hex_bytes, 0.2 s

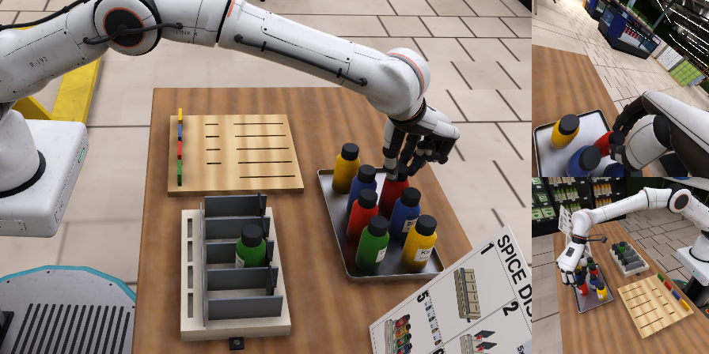R 313 689 850, 0 100 0, 75 0 66, 25, tips 22 42 176, 34 89 178, 8 88 178, -14 58 86, -30 57 77. Base. Camera 1644, 4 65 76, 100 -6 0

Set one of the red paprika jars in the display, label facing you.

7FB8007EE800800800EBA8008008008008008008008008007FA8047E87FE8067EC800800800
